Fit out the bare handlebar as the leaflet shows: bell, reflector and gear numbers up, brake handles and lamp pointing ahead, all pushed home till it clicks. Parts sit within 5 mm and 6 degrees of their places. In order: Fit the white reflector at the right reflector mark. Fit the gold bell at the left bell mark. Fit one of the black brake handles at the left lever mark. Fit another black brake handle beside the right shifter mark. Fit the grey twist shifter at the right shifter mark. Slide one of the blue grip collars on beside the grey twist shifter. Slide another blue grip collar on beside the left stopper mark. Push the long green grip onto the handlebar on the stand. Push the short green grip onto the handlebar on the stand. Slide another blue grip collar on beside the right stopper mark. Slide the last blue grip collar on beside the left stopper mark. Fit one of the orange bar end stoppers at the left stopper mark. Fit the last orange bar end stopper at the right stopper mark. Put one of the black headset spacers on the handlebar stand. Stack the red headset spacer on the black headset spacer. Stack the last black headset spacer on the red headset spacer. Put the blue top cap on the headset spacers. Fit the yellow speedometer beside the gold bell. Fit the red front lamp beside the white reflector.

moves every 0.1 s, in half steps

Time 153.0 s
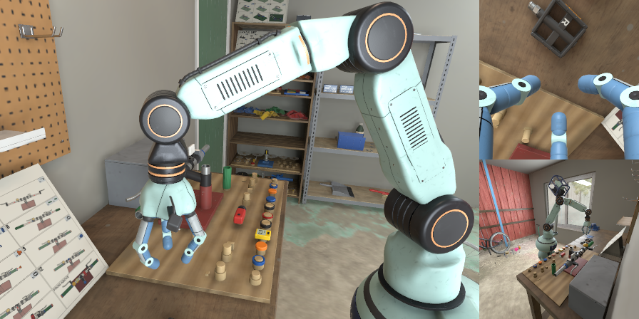C520 R468591366501600500402501520046t500470647i527515646m473515647e547496383

B500469500
B500467500
B500466500
B500466500
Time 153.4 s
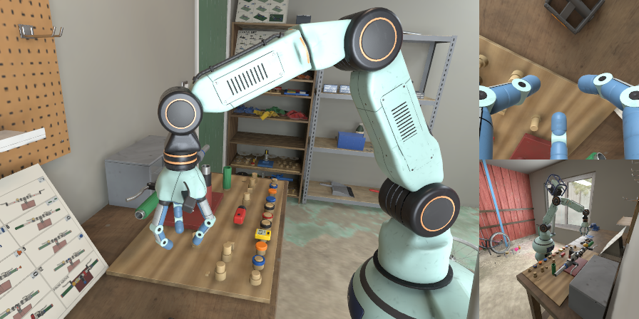C520 R471591382500600500402500520046t500470647i527515646m473515647e550496397

B500465500
B500464501
B500462501
B500462500
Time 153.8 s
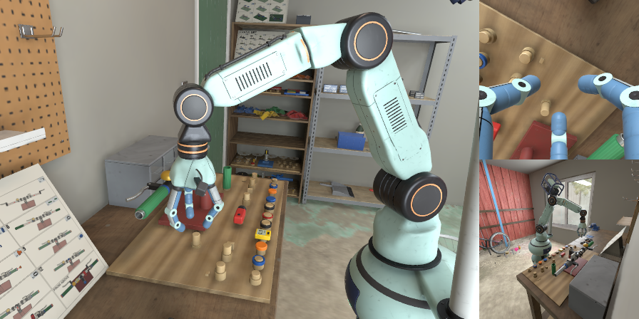C520 R475591397500600500402500520046t500470647i527515646m473515647e553496413

B500461500
B501461501
B501461501
B500461500
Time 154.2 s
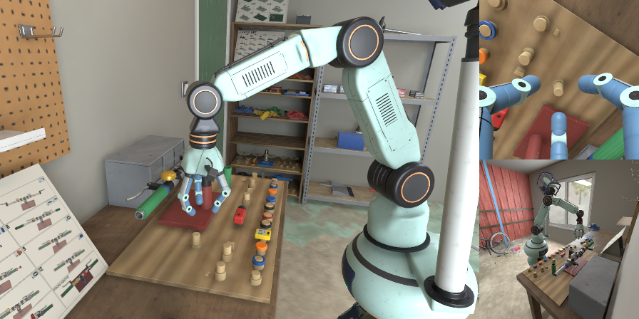C520 R478591414500600500402501520046t500470647i527515646m473515647e556496430

B500460500
B500460500
B500459501
B500459501
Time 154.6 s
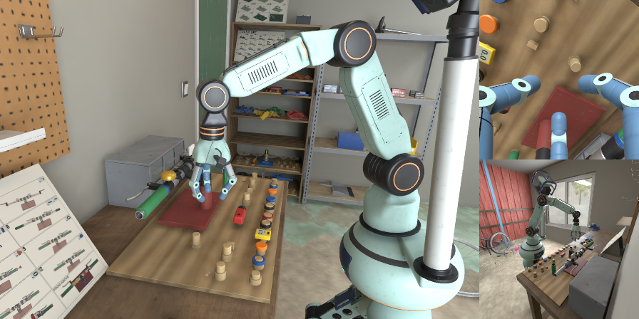C520 R481591431500600500402500519046t500470647i527515646m473515647e560496447

B500459500
B500460500
B500460500
B501460501
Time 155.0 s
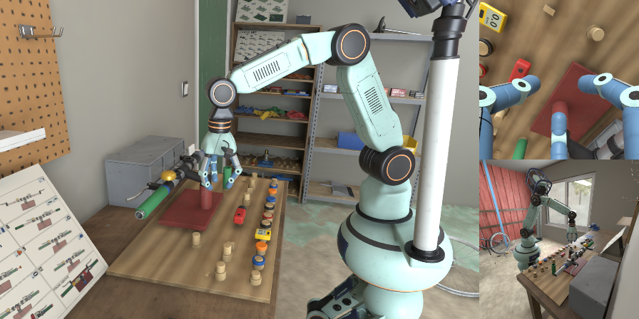C520 R485591449500600500402500519046t500470647i527515646m473515647e564496465

B501461501
B500461500
B500461500
B500462500
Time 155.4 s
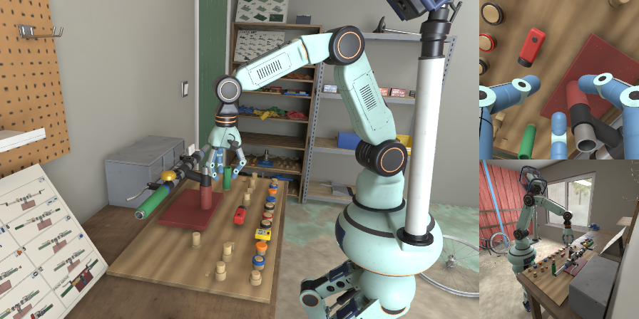C520 R488591465500600500402500519046t500470647i527515646m473515647e567496481

B500463501
B500463501
B500465500
B500466500
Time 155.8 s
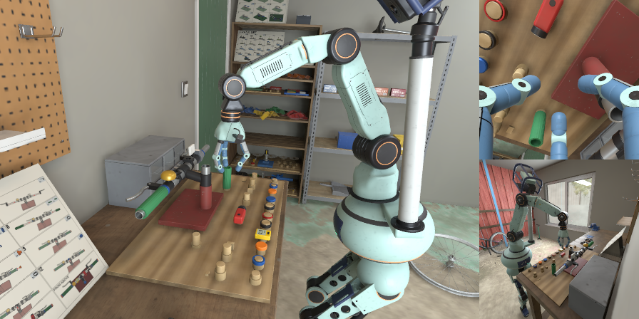C520 R491591479500600500402500519046t500470647i527515646m473515647e570496497

B500466500
B500467500
B500469500
B501470501
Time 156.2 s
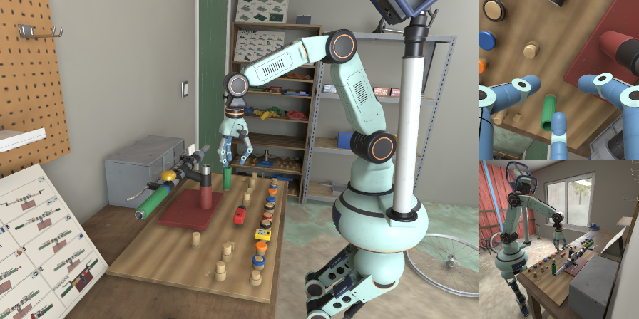C520 R494591495500600500402500519046t500470647i527515646m473515647e573496511

B501472501
B500473500
B500474500
B500475500
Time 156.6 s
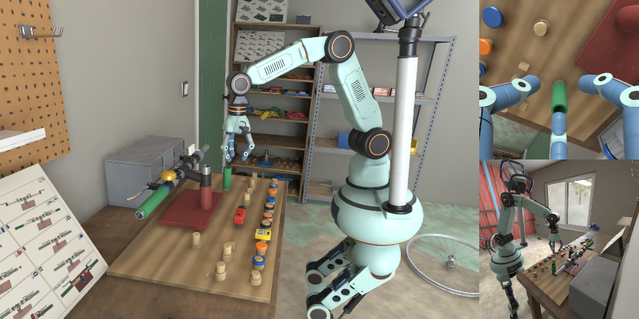C520 R496591506500600500402500519046t500470647i527515646m473515647e575496523

B500477500
B500478500
B500480501
B500481501
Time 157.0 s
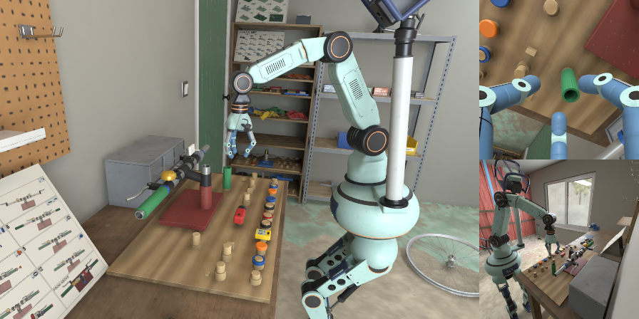C520 R498591516500600500402500519046t500470647i527515646m473515647e577496533

B500483500
B500485500
B500487500
B500488500
